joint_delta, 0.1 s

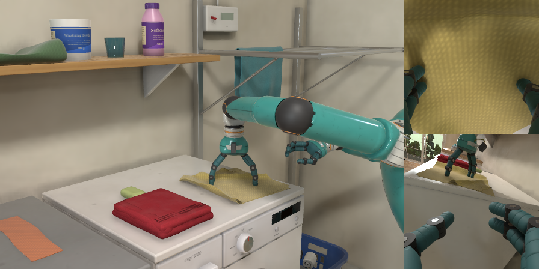R joints 64 45 -38 120 80 -27 49, 468 85 881, 20 97 -10, 93 -16 33, 45, tips 0 -32 145, 12 30 146, -12 30 146. L joints -42 120 72 96 -73 83 -116, 480 414 867, 0 0 -100, -78 -62 0, 120, tips 0 69 146, 12 -68 147, -12 -68 147. Torso joints 333. Camera -362 1394 1317, 69 -69 -23, -71 -71 0

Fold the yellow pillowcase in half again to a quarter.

R500500500500500500500501t500500500i500500500m500500500 L503504497513500495431499t500500500i500501500m500501500
